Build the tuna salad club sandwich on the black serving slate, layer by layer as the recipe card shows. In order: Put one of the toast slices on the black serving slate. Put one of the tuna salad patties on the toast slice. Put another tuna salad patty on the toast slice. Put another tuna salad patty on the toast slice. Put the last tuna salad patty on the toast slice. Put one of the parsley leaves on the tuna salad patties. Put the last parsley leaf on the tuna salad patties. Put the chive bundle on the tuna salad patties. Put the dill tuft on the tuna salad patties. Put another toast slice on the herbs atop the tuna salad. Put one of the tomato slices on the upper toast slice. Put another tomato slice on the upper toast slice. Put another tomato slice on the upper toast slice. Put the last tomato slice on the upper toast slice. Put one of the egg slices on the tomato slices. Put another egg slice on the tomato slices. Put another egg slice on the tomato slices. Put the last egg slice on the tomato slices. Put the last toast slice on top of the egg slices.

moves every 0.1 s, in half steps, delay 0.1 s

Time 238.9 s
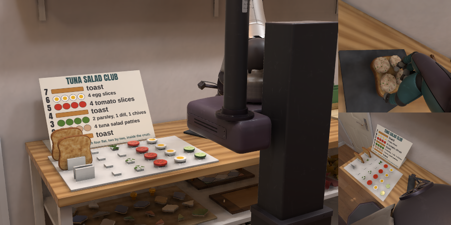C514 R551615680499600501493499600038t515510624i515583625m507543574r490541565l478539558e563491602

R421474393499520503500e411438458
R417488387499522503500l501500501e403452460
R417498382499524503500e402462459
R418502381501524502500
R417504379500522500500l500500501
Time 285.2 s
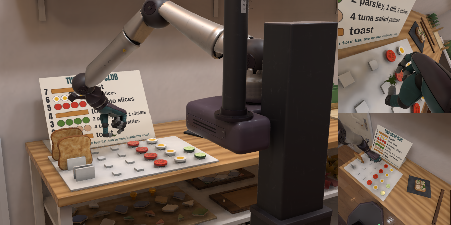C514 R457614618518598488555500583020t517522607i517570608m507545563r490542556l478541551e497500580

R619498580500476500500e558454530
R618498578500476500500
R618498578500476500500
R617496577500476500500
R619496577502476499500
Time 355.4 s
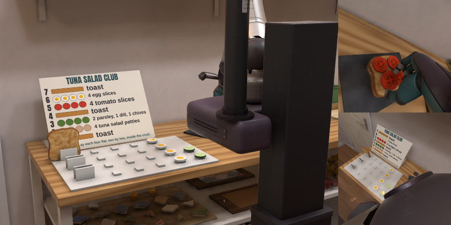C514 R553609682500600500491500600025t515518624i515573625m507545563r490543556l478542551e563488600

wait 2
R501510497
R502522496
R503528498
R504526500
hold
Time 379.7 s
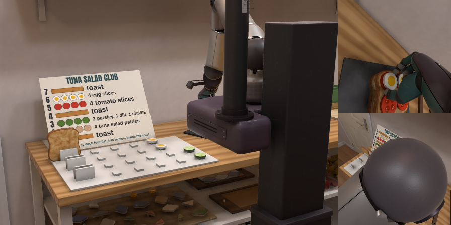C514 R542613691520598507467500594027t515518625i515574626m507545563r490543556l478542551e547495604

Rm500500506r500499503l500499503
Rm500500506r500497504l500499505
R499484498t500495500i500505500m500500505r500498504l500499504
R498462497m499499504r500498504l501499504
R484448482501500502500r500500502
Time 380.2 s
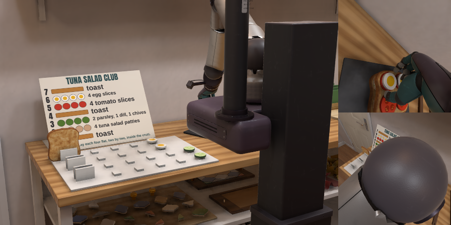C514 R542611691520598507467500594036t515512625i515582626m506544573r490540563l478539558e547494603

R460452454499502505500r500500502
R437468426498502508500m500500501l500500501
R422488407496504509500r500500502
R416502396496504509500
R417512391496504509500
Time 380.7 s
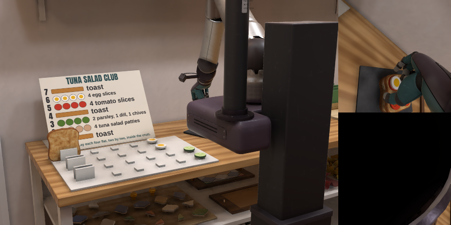C514 R532605679515599506468499595038t515510625i515583626m506543574r490540566l478539560e543485597

R418514388496504509500e482474474
R420516387496504509500e485478479
R420518387496504509500e484484482
R418520388496504509500e480490486
R419520390496504509500
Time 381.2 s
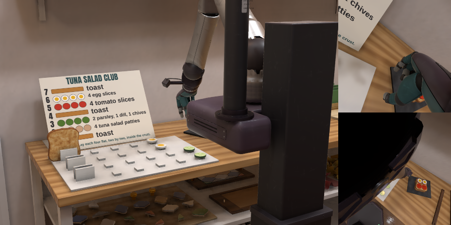C514 R514608657509600503471499596038t515510625i515583626m506543574r490540566l478539560e540479592

R420518392496504509500
R422520391496502509500
R426524393496502509500
R436528406496502509500
R451534427497502507500
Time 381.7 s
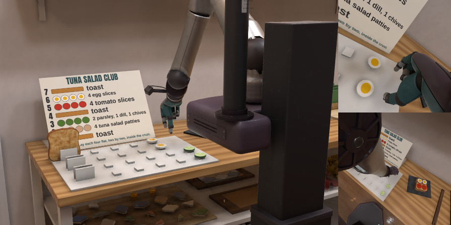C514 R497613635503600501473500596038t515510625i515583626m506543574r490540566l478539560e534479589

R469530453
hold
hold
hold
hold
hold
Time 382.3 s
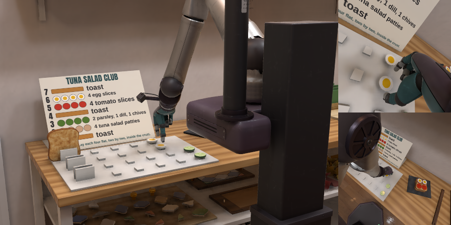C514 R492617627500600500474500597038t515510625i515583626m506543574r490540566l478539560e529482591

hold
hold
R503500501
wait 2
R503520501501502502500
R504540502
R504550502
R502546503
R501530502e505532523
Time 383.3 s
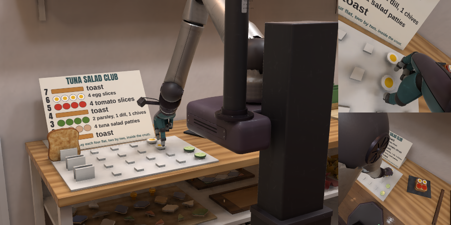C514 R492622628500600500475500597038t515510625i515583626m506543574r490540566l478539560e529487594

Re504518514
hold
hold
hold
R503500498t500505500i500495500
Rt500511500i500489500
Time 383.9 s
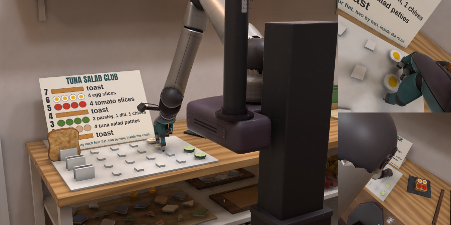C514 R492626628500600500475500597038t515510625i515583626m506543574r490540566l478539560e529491597

R505500497t500511500i500488500
Rt500510500i500494500
Rt500503500i500494500
Rt500501499i501494499r500501499
Rt500505498i501489497m500500498r500501498l501500498
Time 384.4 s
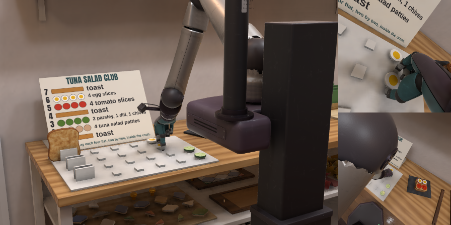C514 R492627628500600500475500597022t515521625i515573626m506543574r490540566l478539560e530491597

Rt501511498i502487497m500500497r500500497
Rt501512498i501490498m500500497r500500497l501500497
Rt501514498i501490498m500500497r500500497
Rt501513498m500500497r500500497l501500497
Rm500500497r500500497
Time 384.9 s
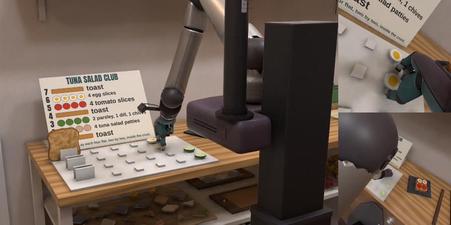C514 R492627628500600500475500597022t515520624i515570625m506543570r490540562l479539557e530491597

hold
Rm500500497r500501497l500500498
hold
Rm500500497l500501498
R502496499r499501498
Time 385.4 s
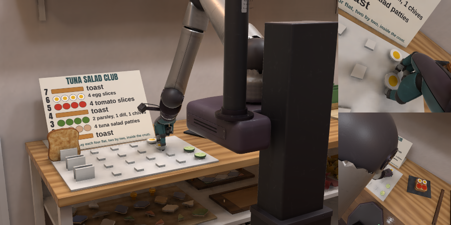C514 R492627628500600500475500597022t515520624i515570625m506543566r491541558l479539553e530491597

R504476502m500501498l500501499
R511454510
R533440531500502500500
R561440554500504500500m500501499r500502499l500501499
R585452575500508500500
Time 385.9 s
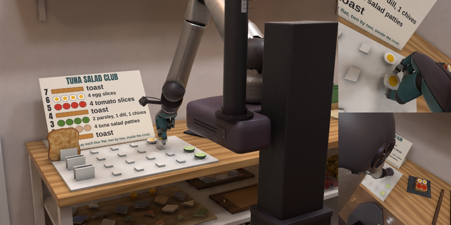C514 R496619632500600500476500597022t515520624i515570625m506545563r490542556l478541551e533484594

R597462586500508500500
R602466590500508500500
R602466590500506500500
R604468591500506500500
R604472594500508500500
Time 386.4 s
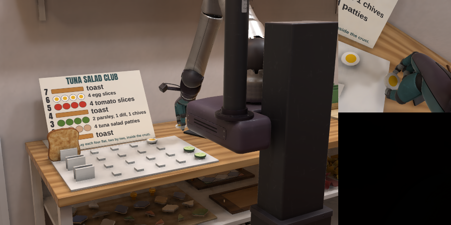C514 R514612648500600500480500598022t515520624i515570625m506545562r490543556l478542551e544480594

R603478597500508500500
R602482595500508500500
R600484596500508500500
R600482596500508500500
R599480594
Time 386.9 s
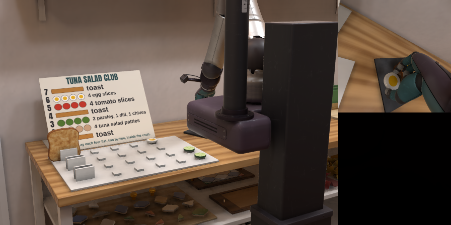C514 R535608668500600499486500599022t515520624i515570625m506545562r490543556l478542551e554481596

R598478592502506499500
R599482590502506499500
R593488588503508501500
R577500573
R557508555500504500500e509540523
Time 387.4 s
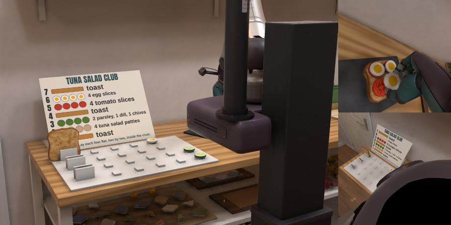C514 R554605687500600500490500600022t515520624i515570625m506545562r490543556l478542551e561487600

R532508530500502500500e498528515
Re494516509
hold
hold
hold
hold
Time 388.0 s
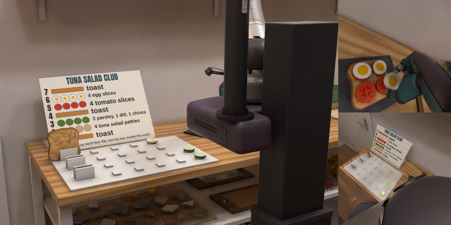C514 R560606693500600500491500600022t515520624i515570625m506545562r490543556l478542551e563492603

R499498498
R498498497
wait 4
R501512497
R502526496
R504538495
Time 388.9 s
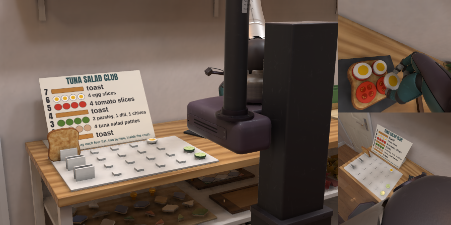C514 R560607693500600500491500600022t515520624i515570625m506545562r490543556l478542551e562492603

R504536495
R502524496
hold
hold
hold
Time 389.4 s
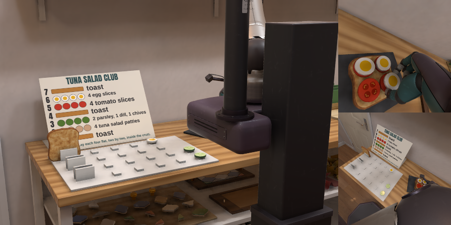C514 R560613693500600500491500600022t515520624i515570625m506545562r490543556l478542551e565496605

R500498496t502509498i501492498
R500496496t500503500i500497500
Rt500499500i500501500
Rt499497500i500503500
Rt499495500i500505500
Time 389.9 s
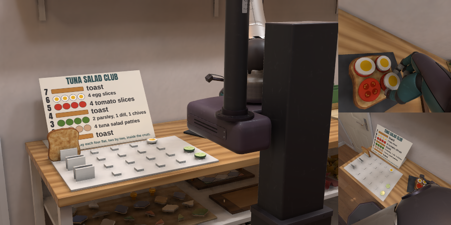C514 R560613692500600500491500600025t516519625i515572626m506545562r490543556l478542551e565496605

Ri500506500m500499505r500498504l500499504
Rt500498500i500504500m500498507r500499504l500499503
Rm500498507r500498506l501498506
R498484497t500495500i500506500m500500506r500500504l500499503
R497462495i500505500m500500504r500500503l500500503
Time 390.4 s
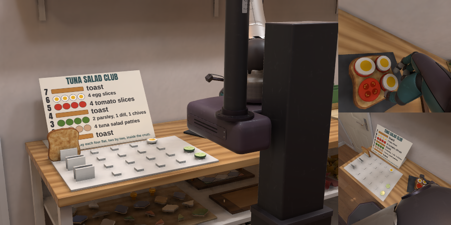C514 R560613692500600500491500600031t515515625i515578625m506543570r490541561l478540556e565496605

R479448485m500500503r500500502l500500502
R445448468502498499500m500500502r500500502
R412464448500494500500r500500502l501500501
R394484433500492500500l501500501
R388504428500492500500r500499501
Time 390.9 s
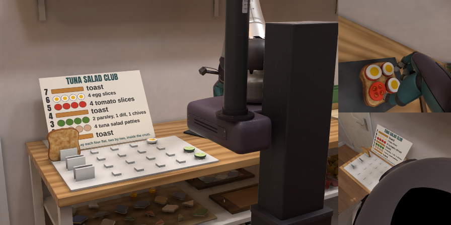C514 R549604686500600500489500599038t515510625i515583625m506543574r490541565l479539559e558486600

R390514426500492500500r500499501
R388518428500494500500
R389516425500492500500
R386516424500492500500
R387516426500492500500
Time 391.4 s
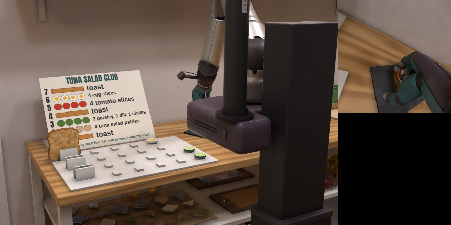C514 R528607673500600501485499599038t515510625i515583625m506543574r490540566l479539559e548483597

R385518427498492501500
R389518429500492500500
R391516428500492500500
R390516431500492500500e413506469
R389518432e411510465
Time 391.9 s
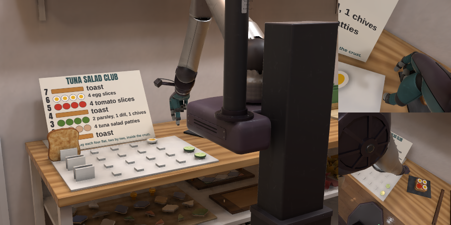C514 R502611657500600500478500598038t515510625i515583625m506543574r490540566l479539559e529483591

R392520434500494500500
R405526440500494500500
R429526452500494500500
R456524466
hold
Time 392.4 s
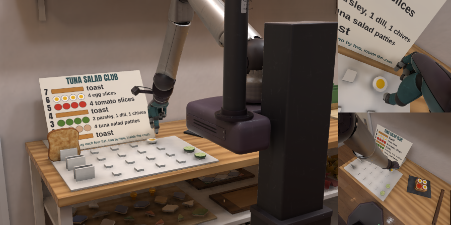C514 R484616645500600500475500597038t515510625i515583625m506543574r490540566l479539559e515486585

hold
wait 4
R504498500
hold
hold
hold
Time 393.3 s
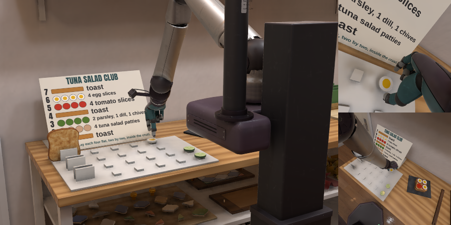C514 R483617645500600500474500597038t515510625i515583625m506543574r490540566l479539559e514486585

R503518501
R503538501
R504550502
R505548501
R505530501
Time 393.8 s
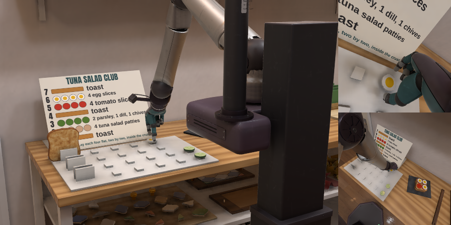C514 R483623645500600500474500597038t515510625i515583625m506543574r490540566l479539559e515490588

R504516500
hold
hold
hold
Rt500505500i500494500
Rt500511500i500488500
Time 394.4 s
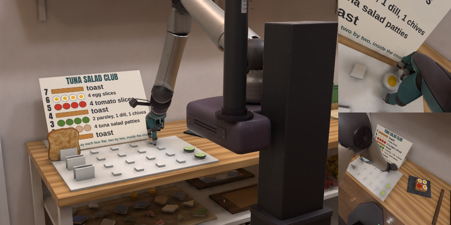C514 R483626645500600500474500597036t515511625i515581625m506543574r490540566l479539559e515494591

R503500498t500511500i500488500
Rt500510500i500494500
Rt500503500i500495500
Rt501501499i501495499
Rt500505499i501490498m500500497r500500498l500500498
Rt501510498i502488497r500500497
